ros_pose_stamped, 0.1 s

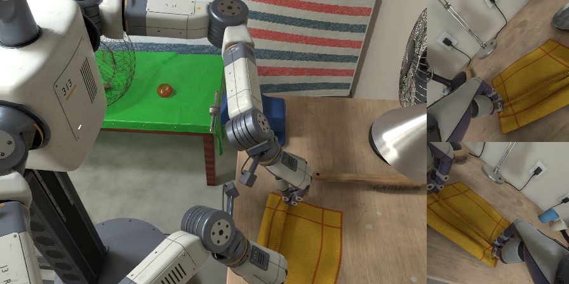R 534 -251 443, 0 0 -100, 99 -11 0, 0, tips 15 40 125, 21 52 126, 4 48 125, -13 47 122, -27 49 109. L 581 -56 450, -1 0 -100, -99 11 1, 0, tips 15 -43 125, 20 -54 126, 3 -50 126, -13 -47 122, -28 -48 110. Base. Camera 508 -594 1252, -12 65 -75, 99 13 -4
right_pose: {position: {x: 0.5343, y: -0.2512, z: 0.4434}, orientation: {x: -0.743, y: -0.669, z: 0.002, w: 0.001}}
right_gripper: {position: 0.0000}
right_thumb: {thumb_x: 0.0149, thumb_y: 0.0402, thumb_z: 0.1249}
right_index: {index_x: 0.0207, index_y: 0.0517, index_z: 0.1259}
right_middle: {middle_x: 0.0042, middle_y: 0.0484, middle_z: 0.1254}
right_ring: {ring_x: -0.0127, ring_y: 0.0473, ring_z: 0.1219}
right_little: {little_x: -0.0273, little_y: 0.0488, little_z: 0.1095}
left_pose: {position: {x: 0.5806, y: -0.0556, z: 0.4499}, orientation: {x: 0.668, y: -0.744, z: -0.002, w: 0.002}}
left_gripper: {position: 0.0000}
left_thumb: {thumb_x: 0.0148, thumb_y: -0.0434, thumb_z: 0.1255}
left_index: {index_x: 0.0203, index_y: -0.0545, index_z: 0.1264}
left_middle: {middle_x: 0.0035, middle_y: -0.0504, middle_z: 0.1263}
left_ring: {ring_x: -0.0126, ring_y: -0.0469, ring_z: 0.1219}
left_little: {little_x: -0.0280, little_y: -0.0485, little_z: 0.1096}
base: {forward: 0.0000, left: 0.0000, turn_left: 0.000}

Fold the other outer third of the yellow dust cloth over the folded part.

right_pose: {position: {x: 0.5456, y: -0.2533, z: 0.4344}, orientation: {x: -0.744, y: -0.668, z: 0.001, w: 0.000}}
right_thumb: {thumb_x: 0.0174, thumb_y: 0.0635, thumb_z: 0.1155}
right_index: {index_x: 0.0196, index_y: 0.0373, index_z: 0.1199}
right_middle: {middle_x: 0.0047, middle_y: 0.0420, middle_z: 0.1220}
right_ring: {ring_x: -0.0127, ring_y: 0.0476, ring_z: 0.1219}
right_little: {little_x: -0.0272, little_y: 0.0488, little_z: 0.1095}
left_pose: {position: {x: 0.5994, y: -0.0589, z: 0.4368}, orientation: {x: 0.668, y: -0.744, z: 0.000, w: 0.001}}
left_thumb: {thumb_x: 0.0174, thumb_y: -0.0696, thumb_z: 0.1140}
left_index: {index_x: 0.0196, index_y: -0.0395, index_z: 0.1202}
left_middle: {middle_x: 0.0046, middle_y: -0.0419, middle_z: 0.1214}
left_ring: {ring_x: -0.0126, ring_y: -0.0477, ring_z: 0.1218}
left_little: {little_x: -0.0280, little_y: -0.0484, little_z: 0.1096}
base: {forward: 0.0001, left: 0.0000, turn_left: 0.000}
